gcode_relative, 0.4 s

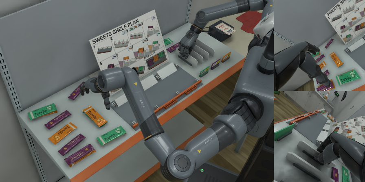R 439 -346 45, 2 6 -100, 35 93 6, 1, tips 17 35 124, 24 52 125, 6 53 125, -13 40 67. L 599 312 252, 0 0 -100, -92 38 0, 96, tips 17 13 122, 29 -106 123, 6 -107 125, -18 -107 121. Base. Camera 119 1020 1194, 28 -63 -73, -90 -44 3

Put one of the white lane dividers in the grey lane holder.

T1 G91 G1 X-22.6 Y27.8 Z39.1 A-0.4 B-0.7 C0.2 S0.0
T1 M100 (thumb) 2.9 22.5 -9.9
T1 M100 (index) -0.8 -10.1 -4.4
T1 M100 (middle) 0.0 -9.6 -6.3
T1 M100 (ring) 0.0 0.1 -4.9
